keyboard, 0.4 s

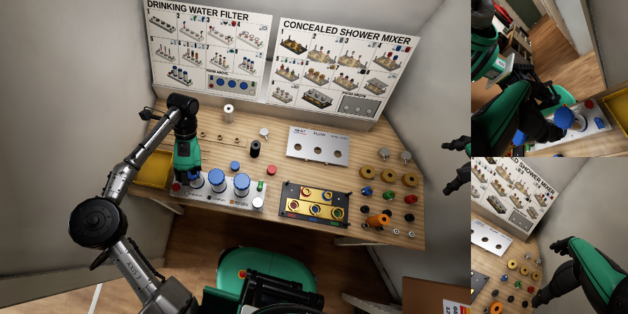R 510 638 185, 0 100 0, 25 0 97, 96, tips 15 -12 123, 21 106 124, 4 106 125, -13 107 122, -28 104 102. L -159 795 235, 0 100 -1, 5 1 100, 66, tips 15 -7 124, 24 -87 126, 6 -87 125, -10 -40 67, -22 -39 59. Base. Camera 1023, -1 95 32, 100 1 0

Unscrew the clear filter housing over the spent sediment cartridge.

L> a1 f16 s1
